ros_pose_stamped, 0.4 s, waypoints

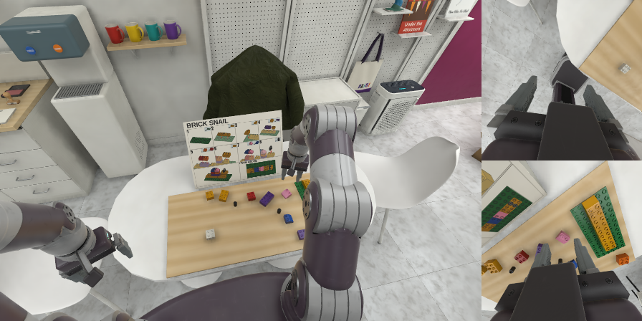R 487 -354 112, 1 -1 -100, -44 -90 1, 48. L 265 263 238, 0 0 -100, 34 -94 0, 94. Base. Camera 18 -20 816, 64 -17 -75, -25 -97 0
right_pose: {position: {x: 0.4867, y: -0.3540, z: 0.1122}, orientation: {x: 0.974, y: -0.226, z: 0.003, w: 0.004}}
right_gripper: {position: 0.0476}
left_pose: {position: {x: 0.2654, y: 0.2629, z: 0.2377}, orientation: {x: -0.985, y: -0.171, z: -0.001, w: 0.000}}
left_gripper: {position: 0.0940}
base: {forward: 0.0000, left: 0.0000, turn_left: 0.000}

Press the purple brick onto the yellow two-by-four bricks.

right_pose: {position: {x: 0.4673, y: -0.2566, z: 0.0687}, orientation: {x: 0.896, y: -0.445, z: 0.000, w: -0.001}}
left_pose: {position: {x: 0.2656, y: 0.2629, z: 0.2376}, orientation: {x: -0.985, y: -0.171, z: -0.001, w: 0.000}}
base: {forward: 0.0001, left: 0.0001, turn_left: 0.000}
